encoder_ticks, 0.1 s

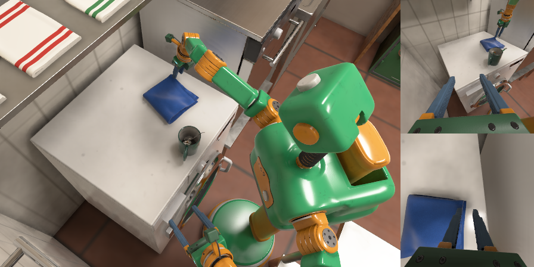R joints 119 34 115 71 60 51 -39, 272 -560 901, 14 -22 -97, -84 -54 0, 26. L joints 114 70 -104 125 124 -38 153, 366 48 1054, 30 -80 -53, -94 -35 -1, 60. Torso joints 769. Camera 424 212 1837, -17 -45 -88, -97 21 8
3407,2439,3354,2860,2726,2624,1608,26,3344,2846,870,3465,3456,1618,3793,60,769

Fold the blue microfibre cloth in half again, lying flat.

3478,2362,3318,2992,2727,2610,1565,29,3344,2847,870,3465,3456,1618,3792,60,769
